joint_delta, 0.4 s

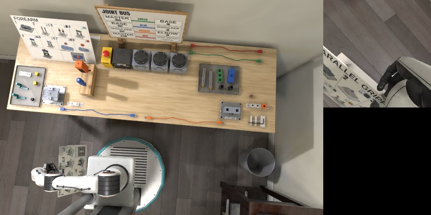R joints -94 99 47 -9 37 -15, 4 570 246, 10 -55 -83, -14 81 -56, 16, tips 25 40 155, 24 94 157, 9 61 105, -14 57 91, -31 56 84. Torso joints 357. Base. Camera 319 -272 2205, 14 1 -99, 5 -100 0

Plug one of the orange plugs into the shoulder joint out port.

R501487517502486511499t500501500i500500500m500500500r500500503l501500500 B500500500
